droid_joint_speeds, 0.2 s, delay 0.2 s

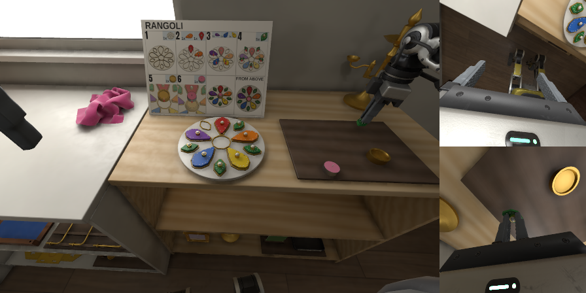R joints 78 67 -69 63 -99 96 -61, 468 -533 63, 0 0 -100, -83 56 0, 12. L joints 128 59 -85 123 -52 109 -108, 282 219 264, 0 0 -100, 0 -100 0, 110. Torso joints 329. Base. Head -10 46. Camera 119 -14 383, 68 -12 -72, -17 -98 0

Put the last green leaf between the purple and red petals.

[0.00, -0.01, 0.00, 0.15, 0.01, 0.02, 0.02, 1.00, 0.00, 0.00, 0.00, 0.00, 0.00, 0.00, 0.00, 0.00, 0.000, 0.000, 0.000, 0.00, 0.00, 0.00]
